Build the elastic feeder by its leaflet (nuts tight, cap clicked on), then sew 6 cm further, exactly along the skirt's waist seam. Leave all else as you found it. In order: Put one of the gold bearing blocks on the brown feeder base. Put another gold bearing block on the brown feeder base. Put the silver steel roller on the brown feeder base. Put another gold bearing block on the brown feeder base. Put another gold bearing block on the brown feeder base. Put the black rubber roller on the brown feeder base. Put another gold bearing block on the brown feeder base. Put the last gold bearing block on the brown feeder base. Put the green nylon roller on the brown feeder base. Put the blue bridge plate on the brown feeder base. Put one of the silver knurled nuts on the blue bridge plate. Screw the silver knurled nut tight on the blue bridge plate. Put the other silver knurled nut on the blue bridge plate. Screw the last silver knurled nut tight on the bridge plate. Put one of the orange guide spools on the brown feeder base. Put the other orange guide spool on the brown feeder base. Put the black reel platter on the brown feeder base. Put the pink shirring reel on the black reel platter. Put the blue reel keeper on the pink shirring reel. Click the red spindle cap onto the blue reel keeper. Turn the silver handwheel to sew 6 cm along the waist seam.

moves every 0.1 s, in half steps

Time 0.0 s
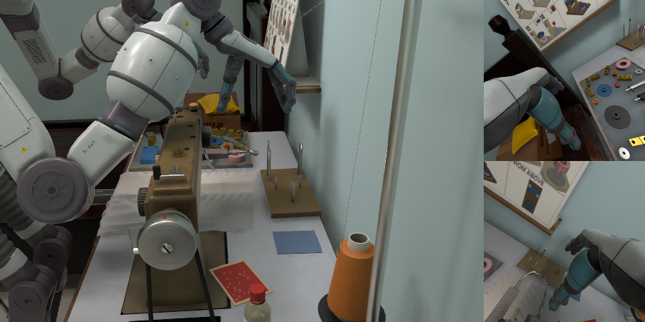C524 R506573495500600500599500510119t521487652i530630654m506630655e417592431 L451585616500600500400500490119t521514652i530370654m506370654e336595645

hold
R500490500 L502490499e499488509
R502468499499500498500e499476509 L503470501499500498500e498462520
R503446501501500496500e494458515 L503450501501500496500e496440525
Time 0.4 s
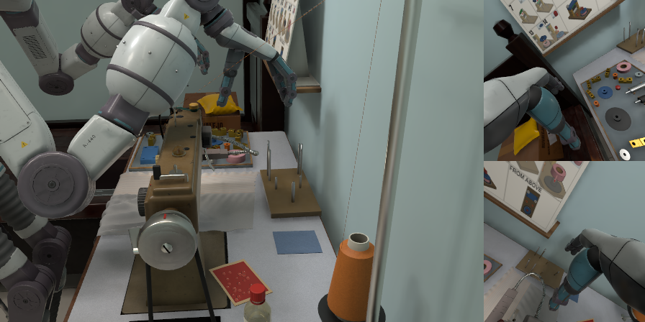C524 R506568495501600500599499510119t521487652i530630654m506630655e417590432 L451580616501600500400501490119t521514652i530370654m506370654e336591648

R501440502e492450515 L503444501e496432525
R500444500e490448514 L500448500e497432522
R500460500e482452510 L498458501e491436518
R497482499499500503500e471460508 L497478499499500503500e483444512
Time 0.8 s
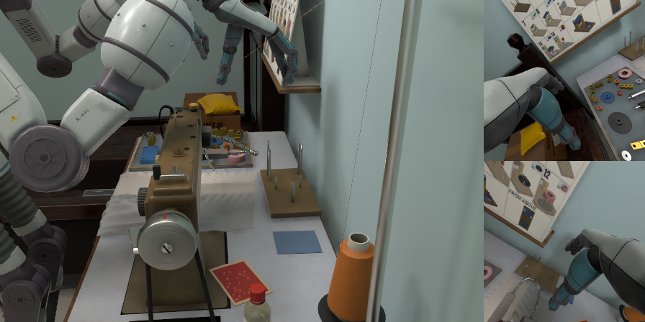C524 R506557495502600500599498510119t521487652i530630654m506630655e415579435 L451569616502600500401502490119t521514652i530370654m506370654e336576653

R496508499499500504500e468480506 L496502499499500504500e480460511
R497518499 L496512499e485482507
L497510499
hold
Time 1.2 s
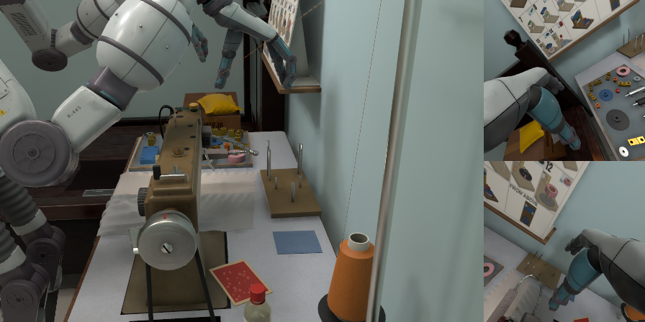C524 R506559495500600500599500510119t521487652i530630654m506630655e410577436 L451571616500600500400500490119t521514652i530370654m506370654e332571654

hold
R500482481
R500470456
R500468416
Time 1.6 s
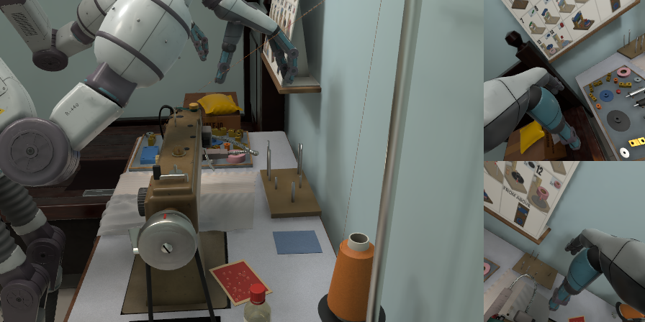C524 R506555488500600500599500510119t521487652i530630654m506630655e411575434 L451570616500600500400500490119t521514652i530370654m506370654e333571654

R495478388
R485480391504502501500
R472476416509502501500
R455466452516504503500
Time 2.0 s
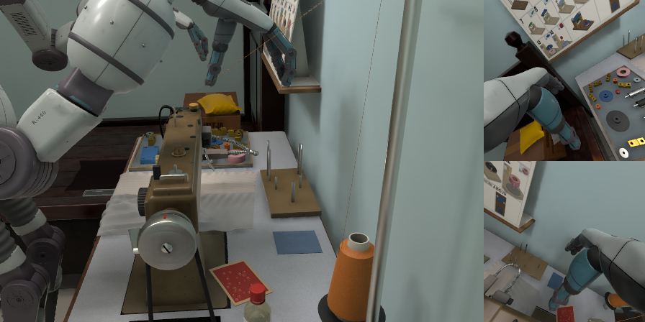C524 R501550467500600505600500509119t521487652i530630654m506630655e405574421 L451570615500600500400500490119t521514652i530370654m506370654e333571654

R438454478522506503500e472504473
R423448502528506501500e468492447
R415446516530506503500e463480428
R413458512531508504500e454480425
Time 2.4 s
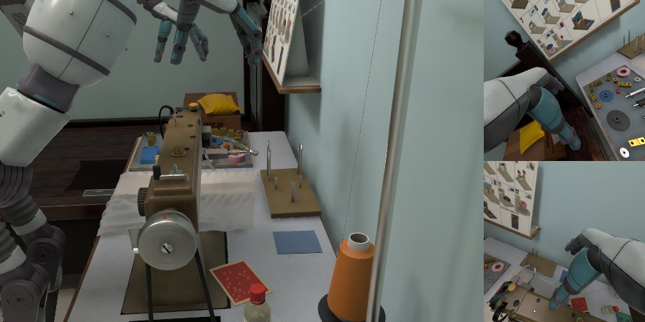C524 R484539469500597526600499504119t521486652i530630654m506630655e397573411 L451570616500600500400500490119t521514652i530370654m506370654e333571654

R420466499530508503500e439484425
R425484483530506503500e415488423
R427492465530504503500e397502443
R430504441528504503500e381526478
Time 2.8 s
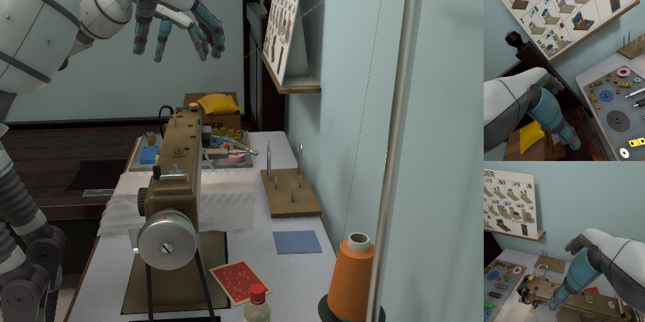C524 R468535464501589546600499499119t521486652i530630654m506630655e380571396 L451570616500600500400500490119t521514652i530370654m506370654e333571654

R436518420526506502500e371542505
R440532402523506501500e365546519
R446544387522504501500e370540528
R457548382520504502500e391530532
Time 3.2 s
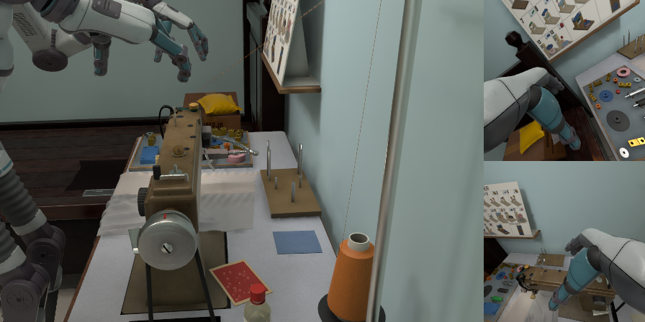C524 R455542443504580560600499495119t521486652i530630654m506630655e351580399 L451570616500600500400500490119t521514652i530370654m506370654e333571654

R470546384519504500500e417520530
R491546398515504501500e452512520
R516544415513502502500e487506511
R544538443509502501500
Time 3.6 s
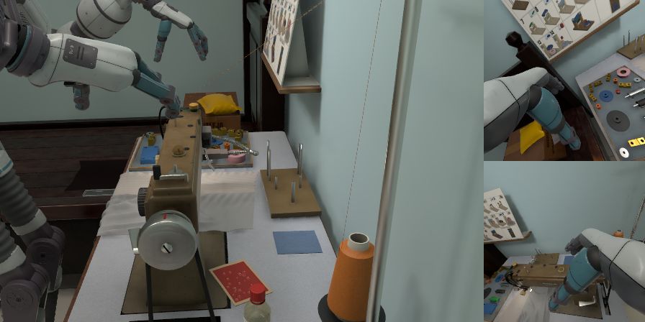C524 R455550422505572569600500493119t521486652i530630654m506630655e339584404 L451570615500600500400500490119t521514652i530370654m506370654e333571654

R570532469504502501500
R596526491
R613524505e584492493
R600520509
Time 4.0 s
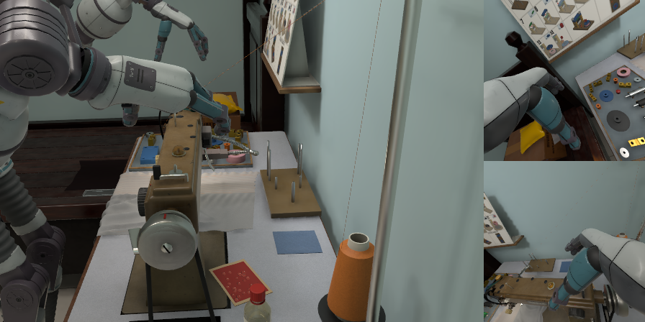C524 R476556421505571571600500493119t521486652i530630654m506630654e352582402 L451570615500600500400500490119t521514652i530370654m506370654e333571654

R571516510500502500500
R535508505
hold
hold
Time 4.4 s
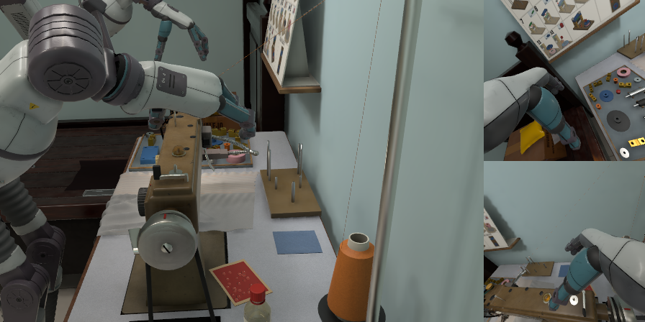C524 R482557421505571571600500493119t521486652i530630654m506630655e360581402 L451570616500600500400500490119t521514652i530370654m506370654e333571654

R501500502
hold
hold
hold
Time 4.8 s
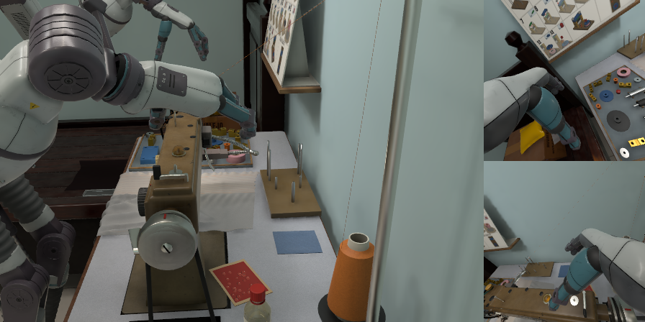C524 R483557421505571571600500492119t521486652i530630654m506630655e360581403 L451570616500600500400500490119t521514652i530370654m506370654e333571654

R501500502
hold
hold
hold
B498498498
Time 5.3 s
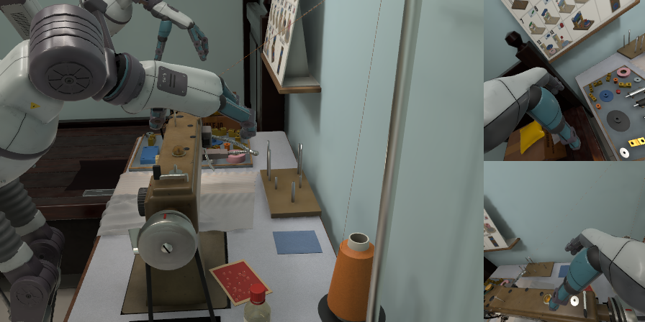C524 R483557422505571570600500492119t521486652i530630654m506630655e360581403 L451570615500600500400500490119t521514652i530370654m506370654e333571654

B493492492
B486484484
B479477477
R494500489 B475472473
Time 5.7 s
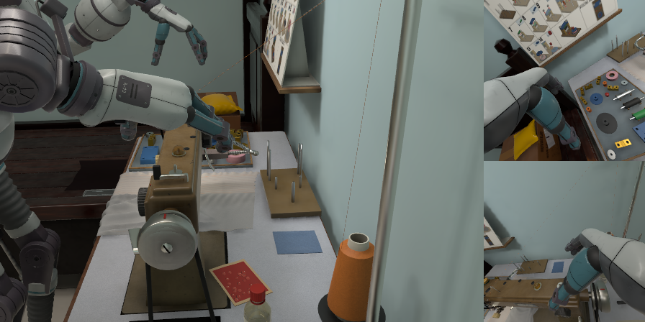C524 R472558406509571570599500487119t521486652i530630654m506630655e350581395 L450571601500600500400500496119t521514652i530370654m506370654e334571647

B474471472
B477475475
B482481481
B490489488
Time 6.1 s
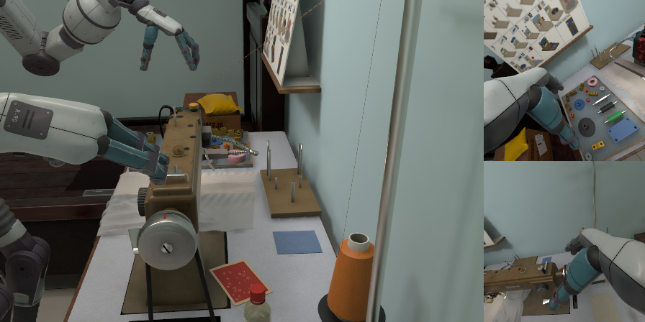C524 R454557385514570570598500480119t521486652i530630654m506630655e331581382 L446570581500600501400500502119t521514652i530370654m506370654e334571635

hold
hold
hold
hold
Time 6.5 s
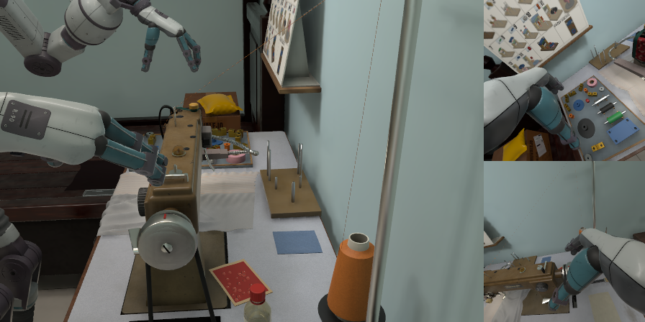C524 R455558385514571569598500480119t521486652i530630654m506630655e330581382 L447571582500600500400500503119t521514652i530370654m506370654e335571634

hold
hold
hold
hold
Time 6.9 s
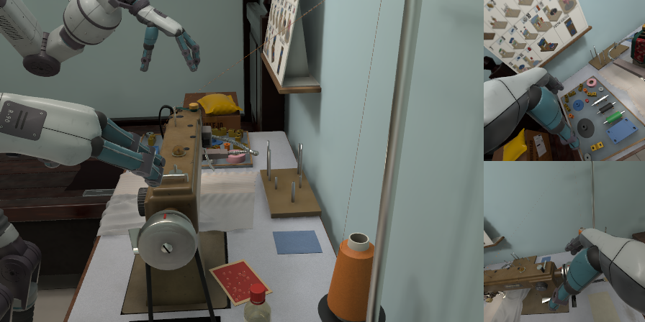C524 R454557385514571569598500480119t521486652i530630654m506630655e330581381 L447570581500600500400500503119t521514652i530370654m506370654e334571634

hold
Li499500500m500504500
Li497500500m500529496
Li494500499m501562475
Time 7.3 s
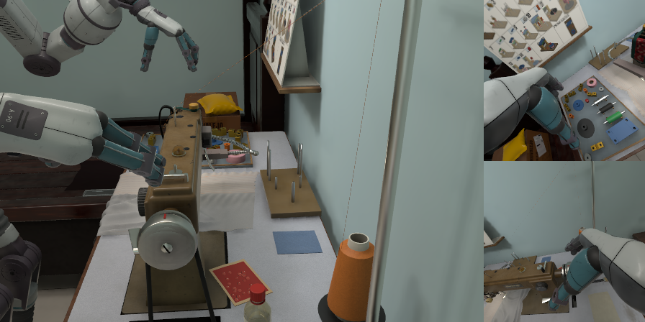C524 R454557385514571569598500480119t521486652i530630654m506630655e330581381 L447570581500600500400500503112t521514652i528371654m506392652e334571634

Li493500499m502562452
Lm502537450
Lm502514471
Lm501504490
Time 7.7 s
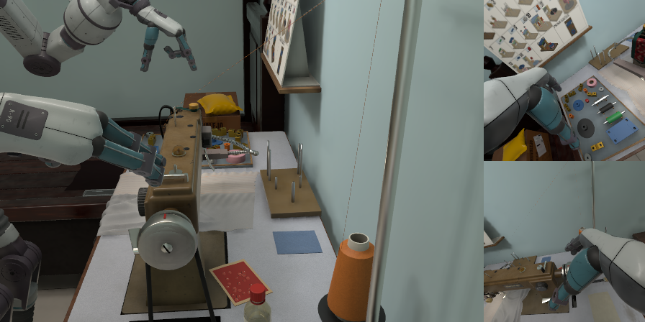C524 R454557385514571569598500480119t521486652i530630654m506630655e330581381 L447570581500600500400500503086t521514652i522371653m508445599e334571634

Lm500502493
hold
hold
hold
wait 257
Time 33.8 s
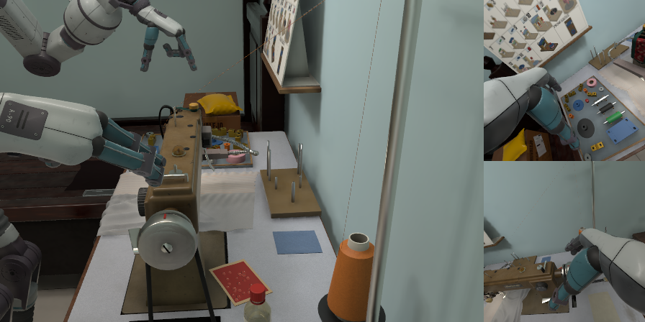C524 R454557385514571569598500480119t521486652i530630654m506630655e330581381 L447570581500600500400500503085t521514652i522371653m508446593e334571634

L501498497500502500500i500503501
L508484487503508503500t500496501i500511502
L518470471504518505500t500493502i500514502
L536468448507532508500t500491501i500513501e596490489
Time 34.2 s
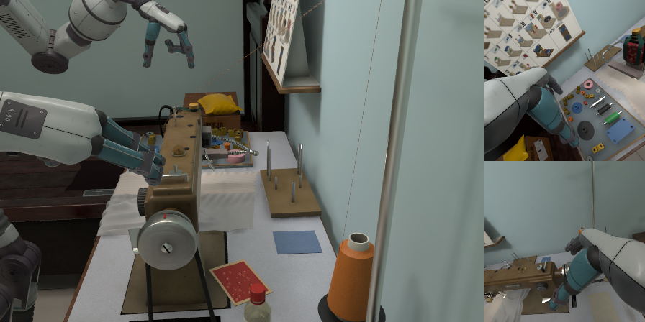C524 R454557385514571569598500480119t521486652i530630654m506630655e330581381 L449566577498600503401498513074t522509653i522383655m508446593e341569635

L548478429512542511500t500490500i500511500e620492473
L562486419515546512500t500489500i500510500e632486465
L574490417514548510500t500490500i500510500
L582500416513548508500t500490500i500510500
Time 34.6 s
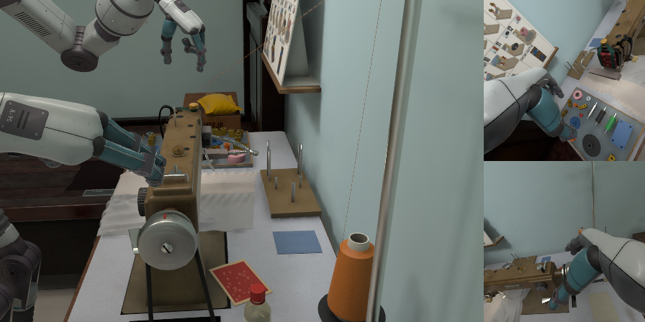C524 R454558385514571569598500480119t521486652i530630654m506630655e330581381 L463563560493598516412486545054t522495654i522397655m508446593e369566628

L588508416513548508500t500489500i500511500
L587518414515548506500t500490500i500511500
L581526412514548504500t500490500i501511500
L573536408515548501500t500490500i501510500
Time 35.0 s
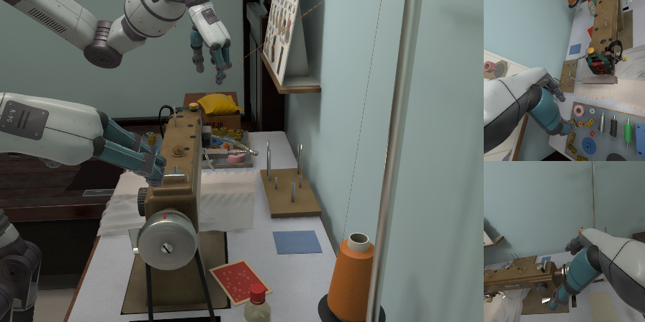C524 R454558385514571569598500480119t521486652i530630654m506630655e330581381 L481568541496595530435474571034t522482653i522411655m508446593e393560614

L570540405515546499500t500490500i501510500
L567546404514546497500t500490500i500505500
L567550404513546496500t500490500i500505500
L566554407513544496500t500489500i500504500
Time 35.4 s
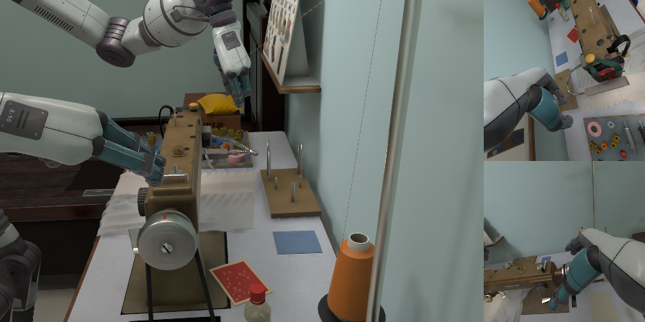C524 R454557385514571569598500480119t521486652i530630654m506630655e330581381 L497578521509591541462465586017t522470654i523419655m508446593e409556598

L565556405513544496500t500498499i500504499
L563558403511544494500t501489497i502514496m500500497
L562558406510544492500t500498500i500501500m501500500
L560560408510544491500t499498501m500500501
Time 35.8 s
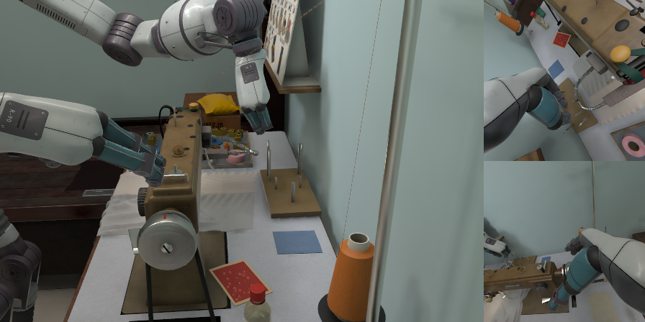C524 R454558385514571569598500480119t521486652i530630654m506630655e330581381 L512590501526586545490456589007t522463653i524426654m509446592e420551579

L561562410510544491500t499502500i499496501
L560566413510540491500t501489497i502510497m500500498
L558568415508538491500t500499500i500498500m501500500
L556572422506530492500m500500501
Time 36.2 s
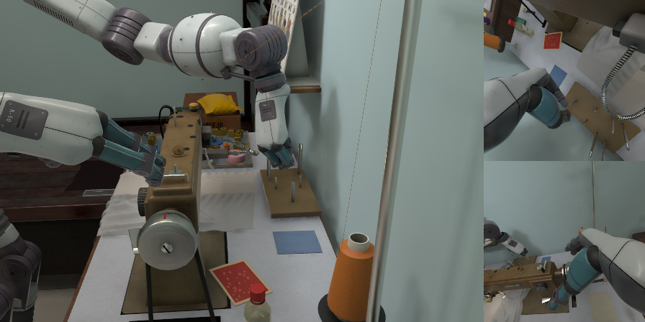C524 R454557385514571569598500480119t521486652i530630654m506630655e330581381 L526603482542581541514449585003t522459652i524426654m509446592e426546558

L553576432502520493500
L543572446501512496500
L529562461e505474425
L516540478e505478456
